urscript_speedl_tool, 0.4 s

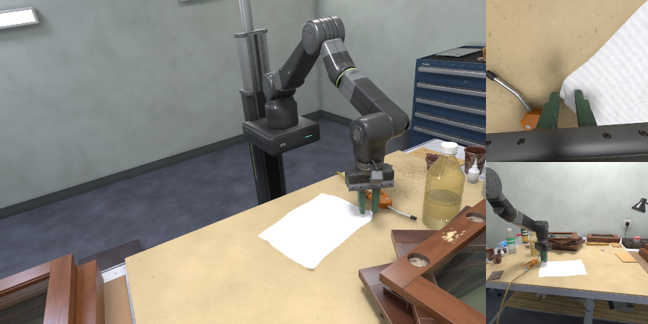R 261 532 731, 0 100 0, -100 0 5, 22. Camera 1356, -7 42 90, 99 15 0

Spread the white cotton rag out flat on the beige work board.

speedl(in_tool([0.000, -0.001, -0.026, 0.00, 0.00, 0.00]), a=5)
rq_move(205)
